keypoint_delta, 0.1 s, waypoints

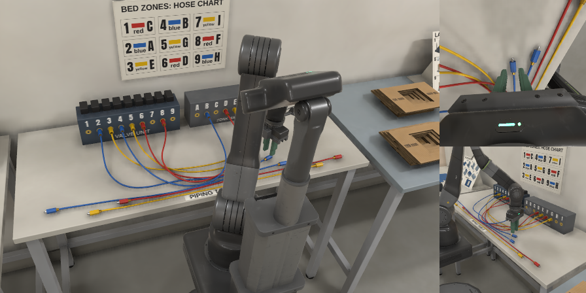R 238 958 1121, 0 100 -1, 62 0 -79, 25. Base. Camera 1006, 4 65 76, 100 -6 0

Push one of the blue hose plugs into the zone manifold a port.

R500532497500500502500500502 B500500500
